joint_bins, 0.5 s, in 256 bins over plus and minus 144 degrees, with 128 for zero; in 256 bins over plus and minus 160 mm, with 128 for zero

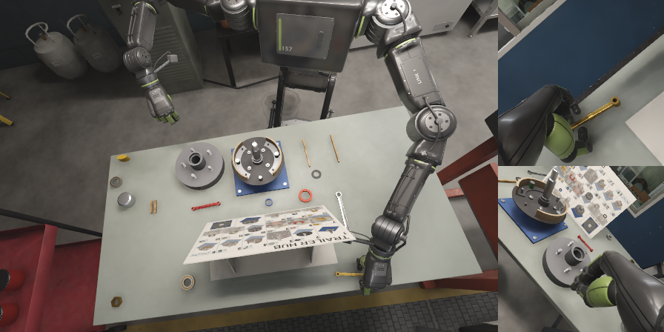R joints 74 102 -81 117 110 -50 -34, 355 -402 1012, 1 -1 -100, 76 65 1, 0, tips 15 50 121, 23 47 124, 5 47 123, -10 42 57, -22 41 52. L joints 72 33 -94 46 66 -34 45, 690 325 849, 5 -8 -100, -97 -24 -3, 13, tips 17 -27 106, 18 -67 108, 6 -43 75, -10 -40 66, -21 -39 60. Torso joints 471. Base. Camera 763 86 1761, -35 -21 -91, -28 95 -11

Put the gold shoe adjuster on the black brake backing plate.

128 128 128 128 128 128 128 0 128 128 128 128 128 128 128 128 128 128 128 128 128 128 128 127 127 128 127 128 129 127 34 128 128 128 128 128 128 128 128 128 128 128 128 128 128 128 128 128 128 128
